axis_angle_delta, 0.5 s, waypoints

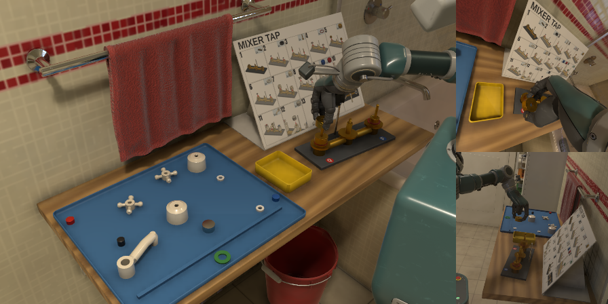R 396 -383 159, 0 0 -100, 71 -71 0, 28, tips 14 25 125, 23 67 125, 6 68 125, -11 43 56, -22 42 51. Base. Camera 49 486 698, 48 -67 -57, -81 -58 1

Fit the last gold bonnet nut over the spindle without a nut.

position: -4.7 -20.1 -0.8; rotation: -0.98 -0.07 -0.17 0.3; gripper: 1.4; thumb: 0.1 1.1 -0.2; index: -0.1 -0.6 -0.2; middle: 0.0 -0.5 -0.2; ring: 0.0 0.0 0.0; little: 0.0 0.0 0.0
base: 0.0 0.0 0.0
